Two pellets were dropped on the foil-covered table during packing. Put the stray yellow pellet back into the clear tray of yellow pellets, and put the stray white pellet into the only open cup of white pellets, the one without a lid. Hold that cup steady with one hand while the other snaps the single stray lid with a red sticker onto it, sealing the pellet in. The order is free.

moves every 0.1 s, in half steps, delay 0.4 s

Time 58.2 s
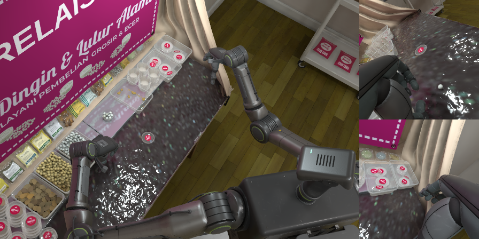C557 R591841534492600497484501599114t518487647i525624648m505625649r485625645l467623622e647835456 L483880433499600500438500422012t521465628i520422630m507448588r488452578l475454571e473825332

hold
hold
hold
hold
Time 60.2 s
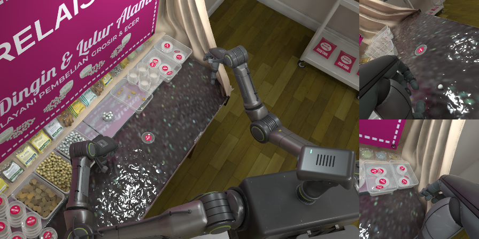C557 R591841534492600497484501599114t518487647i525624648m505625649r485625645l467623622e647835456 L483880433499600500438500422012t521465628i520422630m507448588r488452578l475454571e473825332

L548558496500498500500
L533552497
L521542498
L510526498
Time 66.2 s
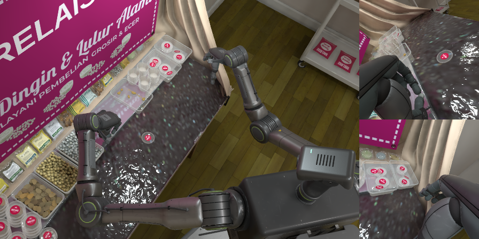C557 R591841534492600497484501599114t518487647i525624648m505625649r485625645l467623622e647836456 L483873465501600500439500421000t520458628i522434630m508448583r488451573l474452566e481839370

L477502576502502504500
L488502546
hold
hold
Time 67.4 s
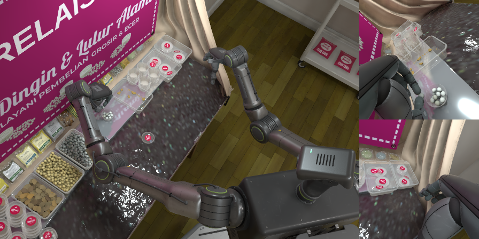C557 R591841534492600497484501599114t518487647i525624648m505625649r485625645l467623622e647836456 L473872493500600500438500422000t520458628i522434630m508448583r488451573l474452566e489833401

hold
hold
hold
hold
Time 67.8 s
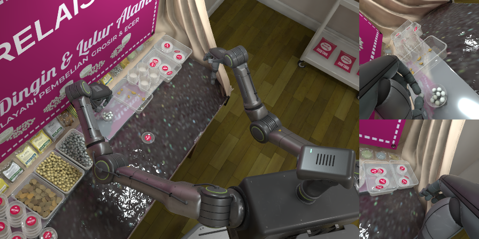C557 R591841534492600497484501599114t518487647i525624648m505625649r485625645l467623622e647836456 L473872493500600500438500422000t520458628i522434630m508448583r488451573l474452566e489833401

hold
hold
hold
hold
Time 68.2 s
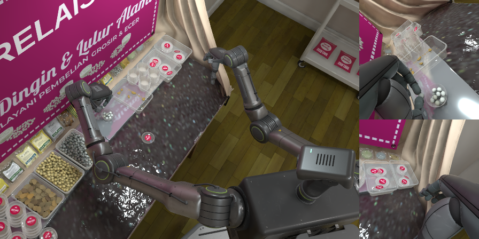C557 R591841534492600497484501599114t518487647i525624648m505625649r485625645l467623622e647836456 L473872493500600500438500422000t520458628i522434630m508448583r488451573l474452566e489833401

hold
hold
hold
hold
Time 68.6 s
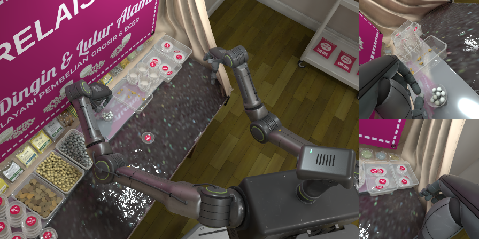C557 R591841534492600497484501599114t518487647i525624648m505625649r485625645l467623622e647836456 L473872493500600500438500422000t520458628i522434630m508448583r488451573l474452566e489833401

hold
hold
hold
hold
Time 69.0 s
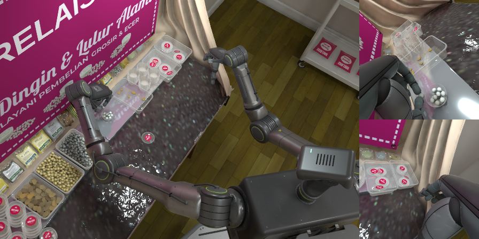C557 R591841534492600497484501599114t518487647i525624648m505625649r485625645l467623622e647836456 L473872493500600500438500422000t520458628i522434630m508448583r488451573l474452566e489833401

hold
hold
hold
hold
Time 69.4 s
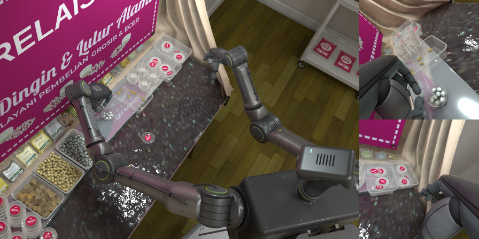C557 R591841534492600497484501599114t518487647i525624648m505625649r485625645l467623622e647836456 L473872493500600500438500422000t520458628i522434630m508448583r488451573l474452566e489833401

hold
hold
hold
hold
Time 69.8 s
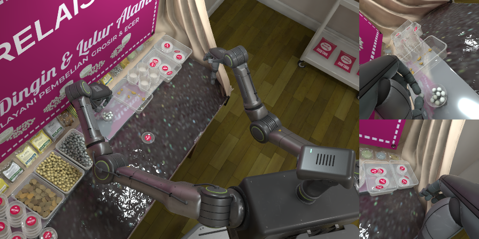C557 R591841534492600497484501599114t518487647i525624648m505625649r485625645l467623622e647836456 L473872493500600500438500422000t520458628i522434630m508448583r488451573l474452566e489833401

hold
hold
hold
hold
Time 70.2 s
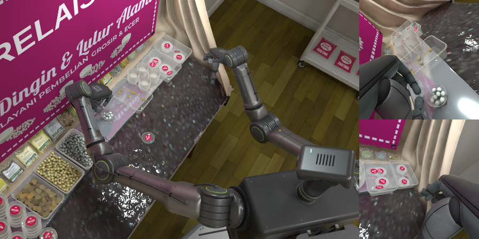C557 R591841534492600497484501599114t518487647i525624648m505625649r485625645l467623622e647836456 L473872493500600500438500422000t520458628i522434630m508448583r488451573l474452566e489833401

hold
hold
hold
hold
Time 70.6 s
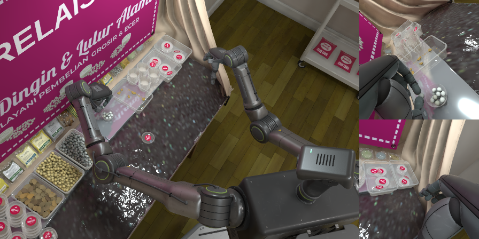C557 R591841534492600497484501599114t518487647i525624648m505625649r485625645l467623622e647836456 L473872493500600500438500422000t520458628i522434630m508448583r488451573l474452566e489833401

hold
hold
hold
hold
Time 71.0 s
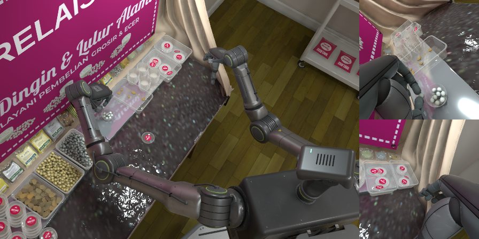C557 R591841534492600497484501599114t518487647i525624648m505625649r485625645l467623622e647836456 L473872493500600500438500422000t520458628i522434630m508448583r488451573l474452566e489833401

hold
hold
hold
hold
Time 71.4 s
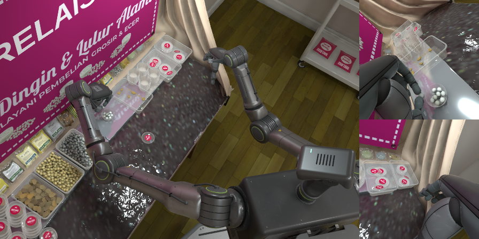C557 R591841534492600497484501599114t518487647i525624648m505625649r485625645l467623622e647836456 L473872493500600500438500422000t520458628i522434630m508448583r488451573l474452566e489833401

hold
hold
hold
hold
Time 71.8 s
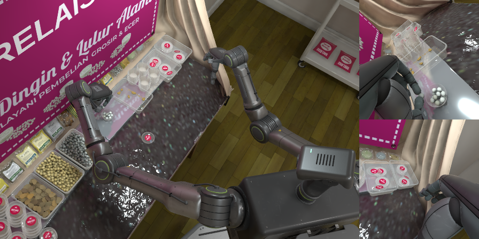C557 R591841534492600497484501599114t518487647i525624648m505625649r485625645l467623622e647836456 L473872493500600500438500422000t520458628i522434630m508448583r488451573l474452566e489833401

hold
hold
hold
hold
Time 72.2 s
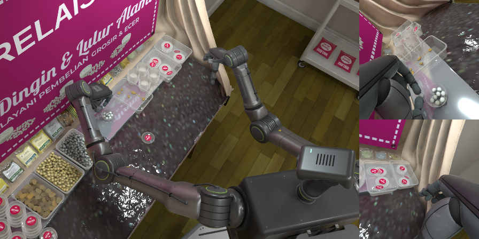C557 R591841534492600497484501599114t518487647i525624648m505625649r485625645l467623622e647836456 L473872493500600500438500422000t520458628i522434630m508448583r488451573l474452566e489833401

hold
hold
hold
hold
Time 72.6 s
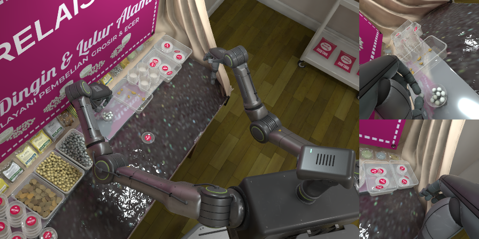C557 R591841534492600497484501599114t518487647i525624648m505625649r485625645l467623622e647836456 L473872493500600500438500422000t520458628i522434630m508448583r488451573l474452566e489833401

hold
hold
hold
hold
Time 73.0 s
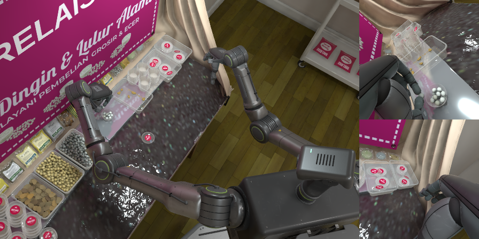C557 R591841534492600497484501599114t518487647i525624648m505625649r485625645l467623622e647836456 L473872493500600500438500422000t520458628i522434630m508448583r488451573l474452566e489833401

L513512499
L523528499500498500500
L535550501
L537560500
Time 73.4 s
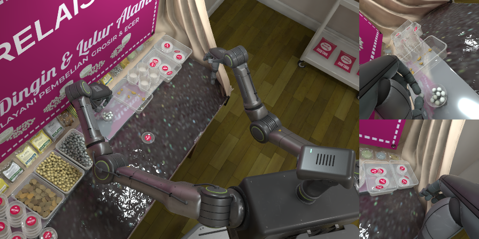C557 R591841534492600497484501599114t518487647i525624648m505625649r485625645l467623622e647836456 L473872493500600500438500422000t520458628i522434630m508448583r488451573l474452566e489833401

L530558499
L516548498
L510530498503500501500
hold
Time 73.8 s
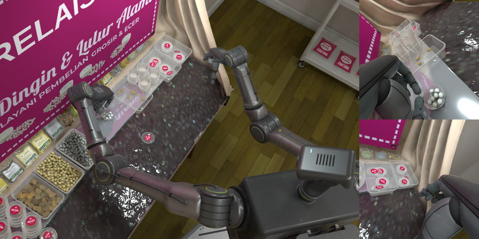C557 R591841534492600497484501599114t518487647i525624648m505625649r485625645l467623622e647836456 L476877493500600500438500421000t520458628i522434630m508448583r488451573l474452566e492837400

hold
hold
hold
hold
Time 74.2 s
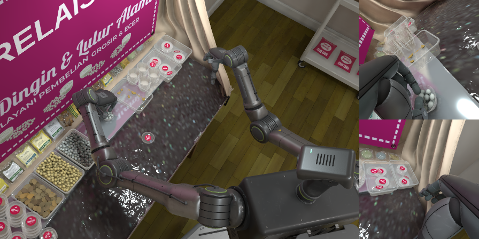C557 R591841534492600497484501599114t518487647i525624648m505625649r485625645l467623622e646836456 L479884493500600500438500421000t520458628i522434630m508448583r488451573l474452566e494841399

hold
hold
L503496497498500501500
Lt500499500i500501500
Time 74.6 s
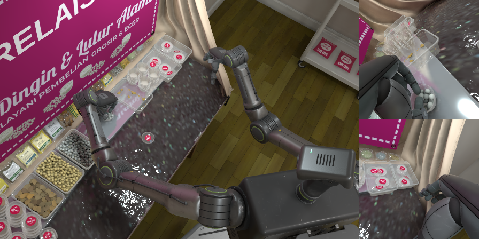C557 R591841534492600497484501599114t518487647i525624648m505625649r485625645l467623622e646836456 L479885493500600501438500421000t520458628i522434630m508448583r488451573l474452566e494841399

Lt500501500i500499500
hold
L504488498t500502500i500498500
L504476498t500503500i499495500m500500502r500500502l500500501
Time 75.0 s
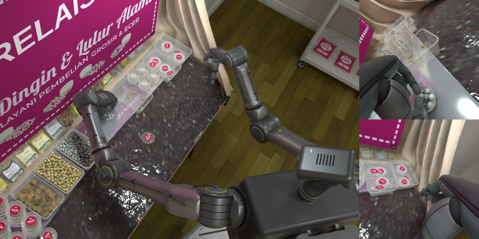C557 R591841534492600497484501599114t518487647i525624648m505625649r485625645l467623622e646836456 L479885493500600500438500421000t520458628i522434630m508448583r488451573l474452566e494841399

L502452499t500505500i499493500m500500503l500500502
L501432497t500503500r500500502l501501503
L501426497t500501500m500500503r500500502l501501503
L504434498m500500503r500500502
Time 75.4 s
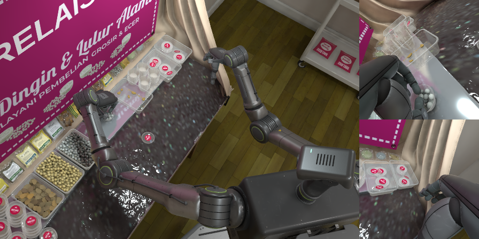C557 R591841534492600497484501599114t518487647i525624648m505625649r485625645l467623622e646836456 L479884493500600500438500421001t520459628i522433630m508448583r488451573l474452566e493841399

L504454498r500500502
Ll500500501
Lr500501502
hold
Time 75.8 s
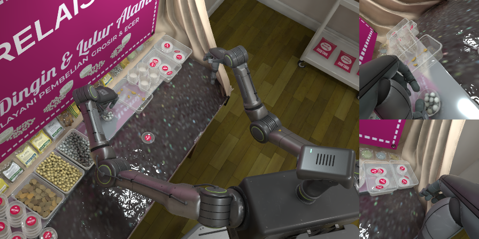C557 R591841534492600497484501599114t518487647i525624648m505625649r485625645l467623622e646836456 L479875493499600500438500421007t520462628i521426630m508449586r488451576l475453570e491837399

hold
hold
hold
hold
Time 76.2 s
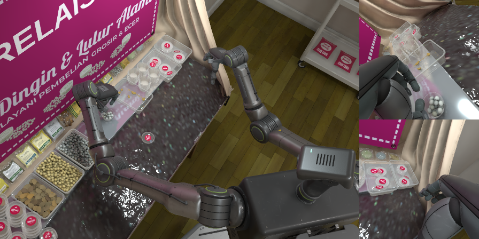C557 R591841534492600497484501599114t518487647i525624648m505625649r485625645l467623622e646836456 L479871493499600500438500421007t520462628i521426630m508449588r488452578l474454571e490836399

hold
hold
hold
hold
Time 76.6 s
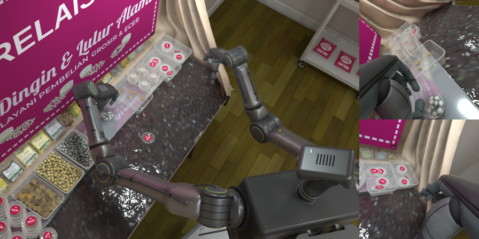C557 R591841534492600497484501599114t518487647i525624648m505625649r485625645l467623622e646836456 L479871493499600500438500421007t520462628i521426630m508449588r488452579l474454571e491836399

hold
hold
hold
Lt500502503i499498504
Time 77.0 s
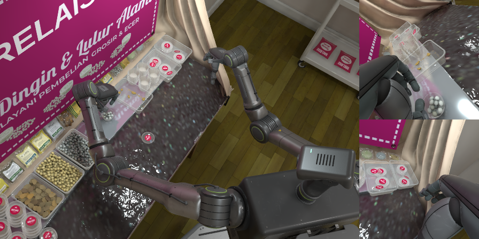C557 R591841534492600497484501599114t518487647i525624648m505625649r485625645l467623622e646836456 L479871493499600500438500421007t520462628i521426630m508449588r488452579l474454571e491836399

Lt500511513i497486514
Lt501528520i496467519
Lt502540517i497461514
Lt499534508i500468504
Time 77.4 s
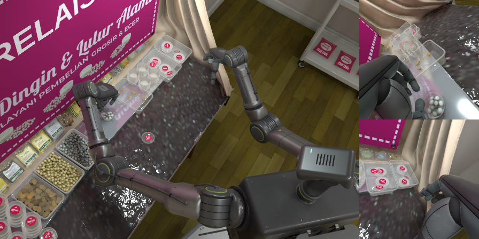C557 R591841534492600497484501599114t518487647i525624648m505625649r485625645l467623622e646836456 L479871493499600500438500421007t520462628i521426630m508449588r488452579l474454571e491836399

Lt497523500
Lt496512498i501492498
Lt498506498
hold
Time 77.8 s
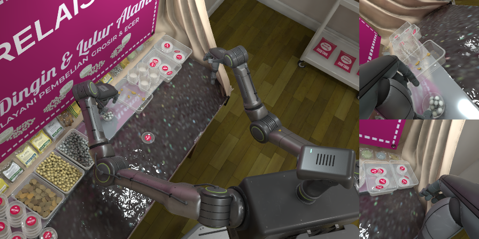C557 R591841534492600497484501599114t518487647i525624648m505625649r485625645l467623622e646836456 L479871493499600500438500421049t521488648i517394650m508448588r488452579l474454571e491836399

hold
hold
hold
hold
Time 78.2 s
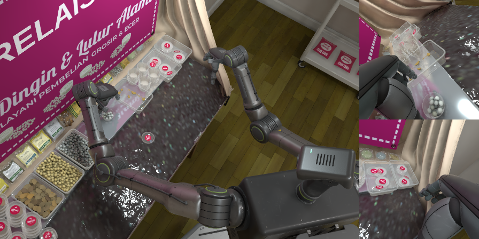C557 R591841534492600497484501599114t518487647i525624648m505625649r485625645l467623622e646836456 L479871493499600500438500421081t518512647i518377648m508448588r488452579l474454571e491836399

hold
hold
hold
hold
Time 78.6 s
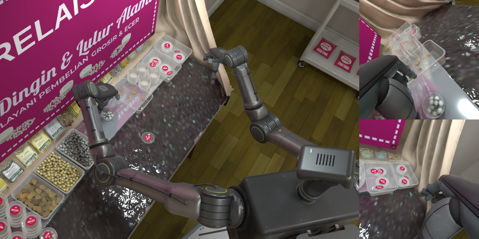C557 R591841534492600497484501599114t518487647i525624648m505625649r485625645l467623622e646836456 L479871493499600500438500421082t518513647i518377648m508448588r488452579l474454571e491836399

hold
hold
hold
hold
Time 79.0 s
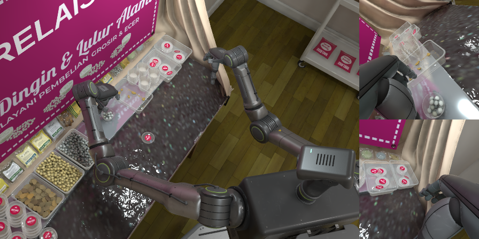C557 R591841534492600497484501599114t518487647i525624648m505625649r485625645l467623622e646836456 L479871493499600500438500421082t518513647i518377648m508448588r488452579l474454571e491836399

hold
hold
hold
hold
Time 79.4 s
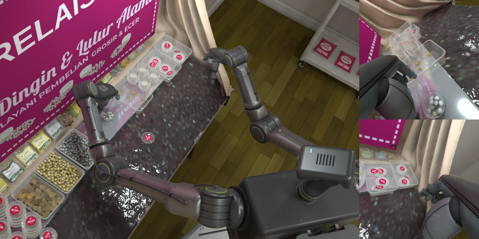C557 R591841534492600497484501599114t518487647i525624648m505625649r485625645l467623622e646836456 L479871493499600500438500421082t518513647i518377648m508448588r488452579l474454571e491836399

hold
hold
hold
hold
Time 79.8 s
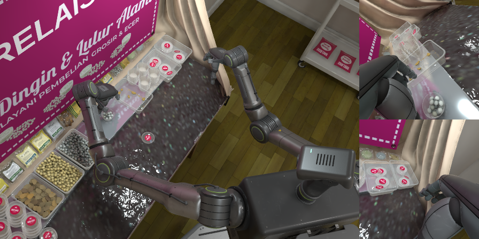C557 R591841534492600497484501599114t518487647i525624648m505625649r485625645l467623622e646836456 L479871493499600500438500421082t518513647i518377648m508448588r488452579l474454571e491836399

hold
hold
hold
hold
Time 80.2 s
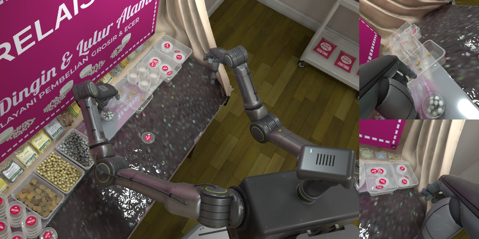C557 R591841534492600497484501599114t518487647i525624648m505625649r485625645l467623622e646836456 L479871493499600500438500421082t518513647i518377648m508448588r488452579l474454571e491836399

hold
hold
hold
hold
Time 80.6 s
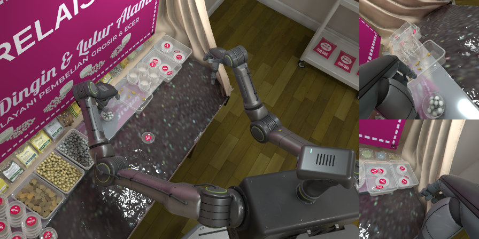C557 R591841534492600497484501599114t518487647i525624648m505625649r485625645l467623622e646836456 L479871493499600500438500421082t518513647i518377648m508448588r488452579l474454571e491836399

hold
hold
hold
hold
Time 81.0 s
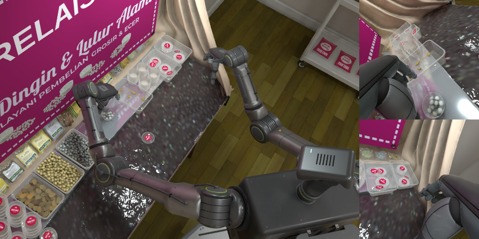C557 R591841534492600497484501599114t518487647i525624648m505625649r485625645l467623622e646836456 L479871493499600500438500421082t518513647i518377648m508448588r488452579l474454571e491836399

hold
hold
hold
hold
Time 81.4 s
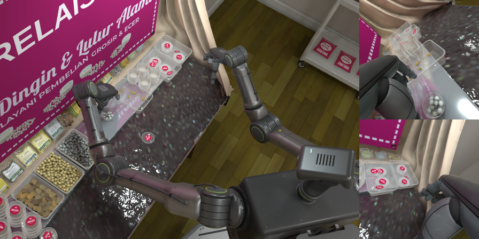C557 R591841534492600497484501599114t518487647i525624648m505625649r485625645l467623622e646836456 L479871493499600500438500421082t518513647i518377648m508448588r488452579l474454571e491836399

hold
hold
hold
hold
